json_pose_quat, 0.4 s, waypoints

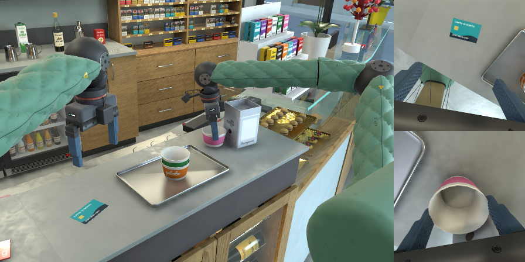R 604 -658 55, -15 -8 -99, 50 -87 0, 76. L 675 -155 204, 0 0 -100, 0 -100 0, 106. Camera 162 366 609, 40 -80 -45, -88 -46 4
{"right": {"position": [0.604, -0.658, 0.055], "rotation": [0.022, 0.962, 0.258, -0.083], "gripper": 0.076}, "left": {"position": [0.675, -0.155, 0.204], "rotation": [0.000, -1.000, -0.001, 0.001], "gripper": 0.106}}

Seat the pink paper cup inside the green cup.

{"right": {"position": [0.608, -0.626, 0.124], "rotation": [0.023, 0.962, 0.258, -0.084], "gripper": 0.073}}
